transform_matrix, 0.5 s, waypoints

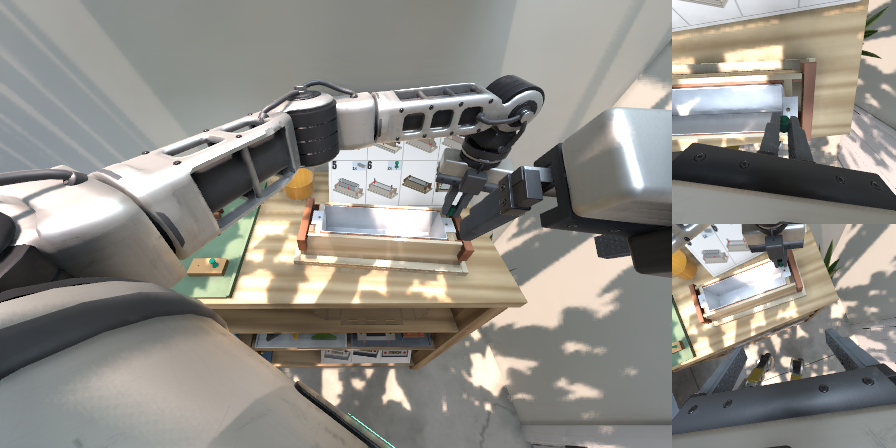R 313 -58 318, 38 14 -91, 34 -94 0, 110. L 526 -2 145, 0 0 -100, 17 -99 0, 12. Base. Head 30 48. Camera 108 39 478, 58 34 -74, 50 -87 0
right matrix: 0.858 0.344 0.382 0.313 0.316 -0.939 0.137 -0.058 0.406 0.003 -0.914 0.318; gripper: 0.110
left matrix: 0.985 0.171 0.000 0.526 0.171 -0.985 0.003 -0.002 0.001 -0.002 -1.000 0.145; gripper: 0.012
base: 0.000 0.000 0.000
head: 0.525 0.838

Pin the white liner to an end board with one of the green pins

right matrix: 0.865 0.338 0.371 0.313 0.311 -0.941 0.135 -0.058 0.395 -0.001 -0.919 0.318
left matrix: 0.985 0.171 0.008 0.533 0.171 -0.985 -0.001 -0.007 0.008 0.003 -1.000 0.136; gripper: 0.000
